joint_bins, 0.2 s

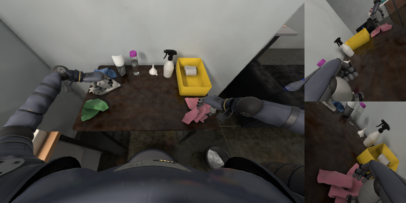R joints 97 88 -126 132 49 -35 34, 391 -291 783, 1 1 -100, 88 47 1, 44, tips 15 17 124, 21 76 125, 4 77 125, -12 77 121, -28 78 110. L joints 32 52 -27 82 107 -70 -67, 545 291 803, 10 -30 -95, -33 89 -32, 40, tips 15 -19 124, 21 -75 126, 4 -75 126, -13 -75 121, -27 -77 109. Torso joints 602. Base. Head 0 57. Camera 120 0 1299, 54 0 -84, 0 -100 0

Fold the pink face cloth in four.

129 133 130 117 174 137 63 117 128 128 128 128 128 128 128 128 128 128 128 128 128 128 128 128 128 128 128 128 128 128 107 128 128 128 128 128 128 128 128 128 128 128 128 128 128 128 128 128 128 128 128 128
